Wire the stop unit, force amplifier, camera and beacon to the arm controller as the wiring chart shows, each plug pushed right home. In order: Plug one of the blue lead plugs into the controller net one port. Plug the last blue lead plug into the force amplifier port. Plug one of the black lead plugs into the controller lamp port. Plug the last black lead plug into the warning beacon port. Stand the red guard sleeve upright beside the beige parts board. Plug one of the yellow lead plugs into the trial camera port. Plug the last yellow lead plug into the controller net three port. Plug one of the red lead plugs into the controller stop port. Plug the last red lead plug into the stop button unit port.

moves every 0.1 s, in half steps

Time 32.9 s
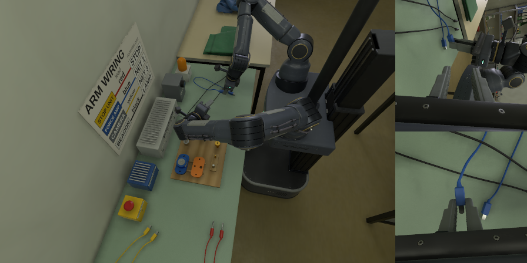C558 R518729454474596512518493598013e549639516 L499705415547534581539409516032e527638335

R466486487509444502500e498506502
R468486487509442502500e499508504
R471484488509444502500e501506506
R471484488511442504500e499508506
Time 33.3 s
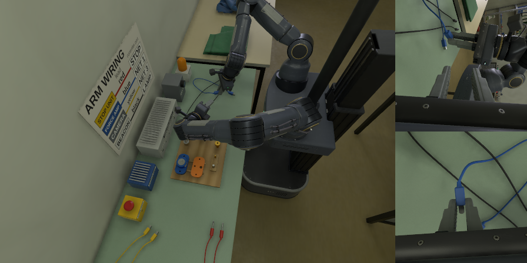C558 R511726451470595506478486596013e549641517 L499705415547535581539409516032e527638335

R475484489509444504500e504504507
R477486489510442506500e504502509
R479486490508442506500e507504513
R481488490508444506500e507506515
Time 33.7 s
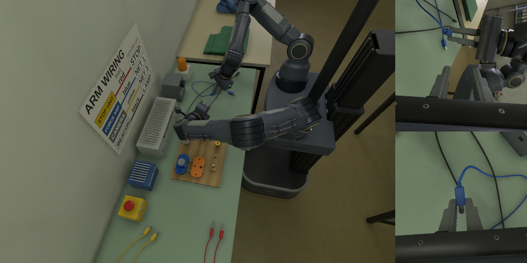C558 R506723449465594499442479579013e549641519 L499705415547534581539409516032e527638335

R486486491506444507500e510508516
R490484490506442509500e511508520
R494484491506442509500
R500486490506442509500
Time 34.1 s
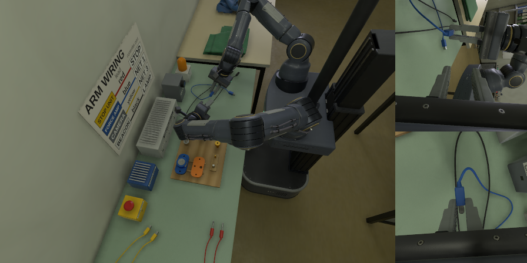C558 R503721447462592489417472548013e552642523 L500705415547534581539409516032e527638335

R506486490504444509500
R512486491502442510500 L503500503
R518486490502442510500e519518530 L512506518
R522484489502442510500e517522531 L523514536
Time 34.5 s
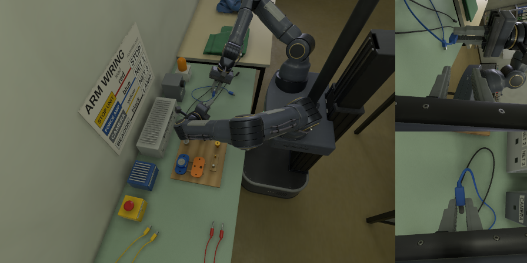C558 R504718445463590476407465510013e556644528 L500705416547535581539409516032e526638335

R526486488502444510500e517522531 L530518551
R526486490500444510500e517524529 L531520556
R525490492500450508500e514526524 L530518549
R521490493499460506500e511522520 L525514539
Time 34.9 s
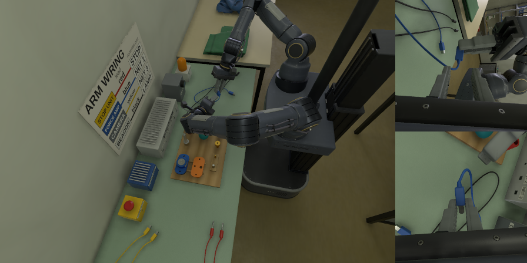C558 R509715443469588463413459475013e559648534 L506709427547534581539409516032e524640338

R513494495501478504500e504512509 L517508519
Re498506502 L508500506
L502498500
hold
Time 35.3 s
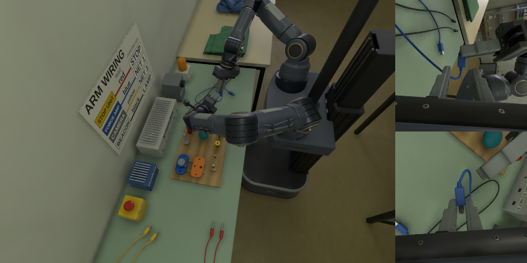C558 R511715442472587461416457466013e560650535 L508710429547534581539409516032e523640339

L502500502
L511504514502500498500
L521508528503500495500
L526512533503500495500
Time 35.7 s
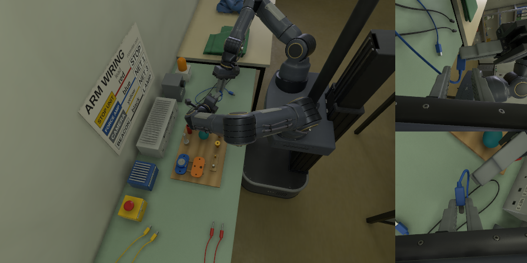C558 R511715442471587461416457466013e560650535 L510712433548532582537408515032e522642340

L524512533501500496500
L521510530e487518507
L518508525
L511506514
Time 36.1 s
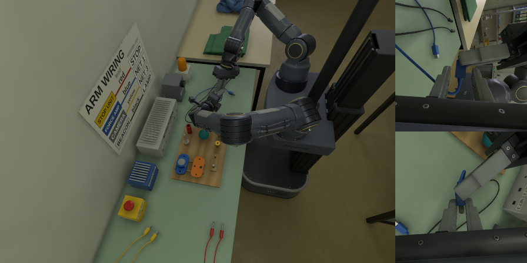C558 R511715442471587461416457466013e560650535 L514714439548531582536408514032e519645341

hold
hold
L502498500500500500468
hold
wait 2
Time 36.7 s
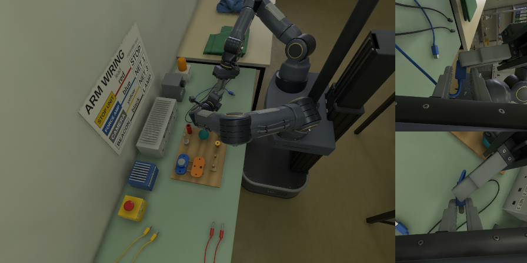C558 R511715442471587461416457466013e560650535 L514714439548531582536408514020e519645342

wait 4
R502500500500500500517
hold
hold
hold
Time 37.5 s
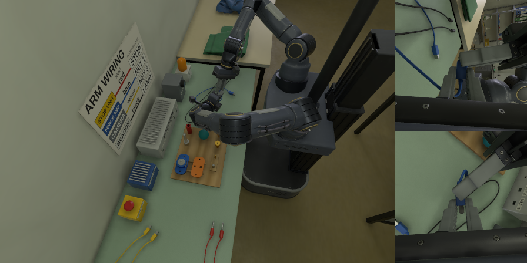C558 R511715442472587461416458466013e560650535 L514714439548532582536408515015e519645342

hold
hold
hold
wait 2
R509474512 L493494471
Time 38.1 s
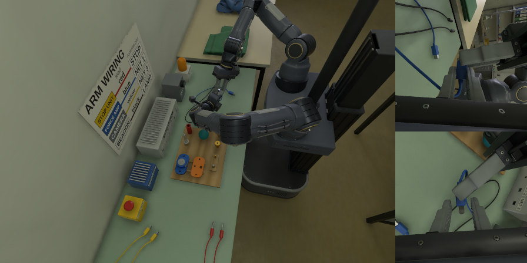C558 R511715442472587461416458466030e560650535 L514714439548531582536408514015e519645342

R514452524500504500500 L482490439
R509446531502522498500 L474484412
R497458533505540493500 L469484400
R483480526504550491500 L468482397
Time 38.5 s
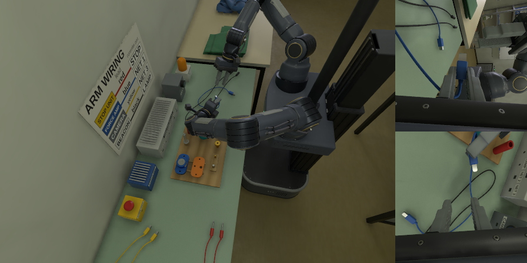C558 R512706448468589466411460478030e567642536 L509712423548532582536408515015e524641335

R476500520504556491503 L468482397e527496465
R477512516504558491500 L472482406e523500468
R484514512504556489500 L479486425
R489514515502556489500e476484467 L488490456
